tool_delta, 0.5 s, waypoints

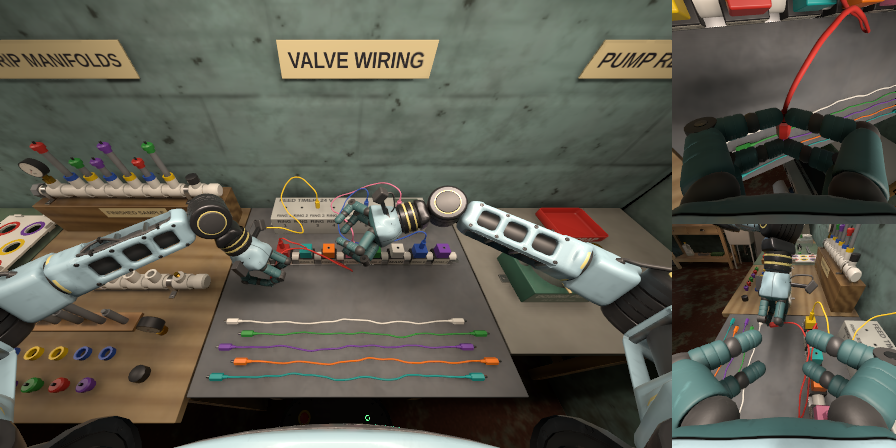R 1 377 293, -94 35 -5, -5 0 100, 38, tips 19 -27 112, 19 27 112, -19 27 111, -19 -27 112. L -148 498 257, 36 93 -9, 92 -37 -11, 1, tips 18 8 107, 19 -9 107, -19 -5 109, -19 4 109. Base. Head 0 49. Camera 589, 0 75 66, 100 0 0

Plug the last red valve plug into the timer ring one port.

R526517511500527500501t500500500i500499500m500500500r500500500 L519524458470523565499t500485486i500522476m500524471r500476470 B500500500
